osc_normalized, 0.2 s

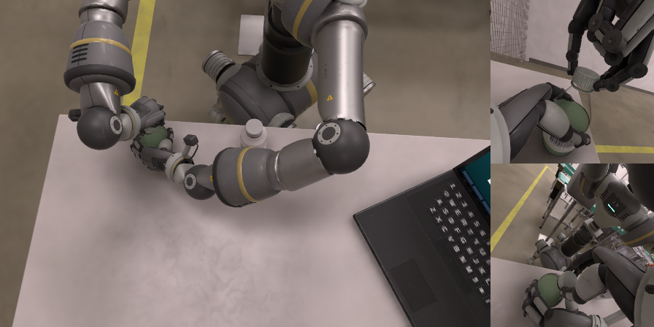R 575 94 135, 1 0 -100, -96 -29 0, 23, tips 13 20 105, 19 56 105, 4 56 105, -9 36 47, -18 35 43. L 569 84 53, -46 -73 -50, -85 53 0, 55, tips 13 -4 105, 18 -70 105, 4 -73 105, -10 -75 102, -23 -73 92. Camera 685 528 1012, -22 -25 -94, -75 66 1

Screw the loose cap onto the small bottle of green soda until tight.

[0.003, 0.001, -0.004, 0.003, 0.001, -0.636, 0.79, 0.000, 0.000, 0.000, 0.000, 0.000, 0.000, 0.000, 0.000, 0.000, 0.000, 0.000, 0.000, 0.000, 0.000, 0.000, 0.000, 0.000, 0.000, 0.000, 0.000, 0.000, 0.01, 0.000, 0.000, 0.000, 0.000, 0.000, 0.000, 0.000, 0.000, 0.000, 0.000, 0.000, 0.000, 0.000, 0.000, 0.000]
